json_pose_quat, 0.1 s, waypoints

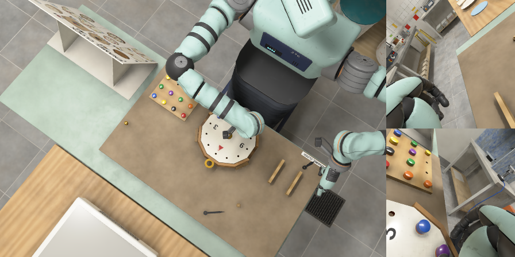R 364 -42 60, 0 0 -100, -62 -79 0, 16, tips 14 20 91, 14 59 92, 6 37 61. L 421 332 142, 0 0 -100, -94 -33 0, 24, tips 14 -14 90, 13 -65 92, 5 -36 62. Base. Camera 753 43 1289, -21 -13 -97, -57 82 1
{"right": {"position": [0.364, -0.042, 0.060], "rotation": [0.000, 0.945, -0.328, -0.001], "gripper": 0.016, "thumb": [0.014, 0.020, 0.091], "index": [0.014, 0.059, 0.092], "middle": [0.006, 0.037, 0.061]}, "left": {"position": [0.421, 0.332, 0.142], "rotation": [0.001, -0.816, 0.578, 0.000], "gripper": 0.024, "thumb": [0.014, -0.014, 0.090], "index": [0.013, -0.065, 0.092], "middle": [0.005, -0.036, 0.062]}, "base": [0.000, 0.000, 0.000]}

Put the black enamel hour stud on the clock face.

{"right": {"position": [0.371, -0.057, 0.066], "rotation": [0.002, 0.945, -0.328, 0.001], "thumb": [0.014, 0.019, 0.091], "middle": [0.006, 0.037, 0.062]}, "left": {"position": [0.421, 0.333, 0.142], "gripper": 0.026, "thumb": [0.014, -0.013, 0.090]}}
